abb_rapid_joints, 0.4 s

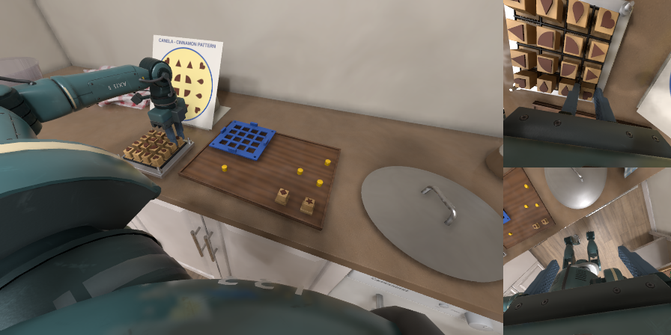R joints 161 28 -116 85 -30 109 -127, 323 -140 1361, 0 0 -100, 0 -100 0, 110. L joints 71 89 -74 88 -91 86 -75, 377 563 957, 0 0 -100, 96 27 1, 27. Torso joints 414. Base. Head 37 44. Camera 95 49 1346, 57 43 -70, 60 -80 0
T_ROB_R: MoveAbsJ [161.3,27.5,-115.7,85.2,-30.4,109.0,-126.8], vmax, fine, tool0;
T_ROB_R: g_MoveTo 110.0;
T_ROB_L: MoveAbsJ [70.5,88.7,-74.4,87.9,-90.5,85.9,-75.1], vmax, fine, tool0;
T_ROB_L: g_MoveTo 27.3;
Set_torso [414.3];
Set_base [0.0,0.0,0.0];
Set_head [36.7,44.3];

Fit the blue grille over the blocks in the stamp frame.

T_ROB_R: MoveAbsJ [161.2,27.5,-115.7,85.0,-30.4,109.0,-126.9], vmax, fine, tool0;
T_ROB_L: MoveAbsJ [73.2,86.8,-70.9,90.2,-91.1,92.4,-71.6], vmax, fine, tool0;
T_ROB_L: g_MoveTo 36.8;
